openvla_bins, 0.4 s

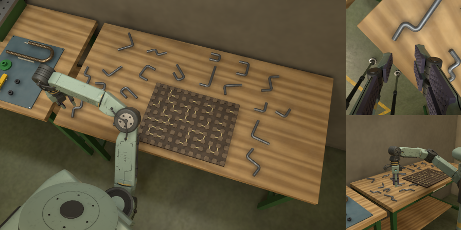R -487 -55 1337, 3 39 92, 84 -51 19, 33. Base. Camera 1332, -3 -39 -92

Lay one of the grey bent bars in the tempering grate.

133 113 147 131 151 179 71 128 128 128
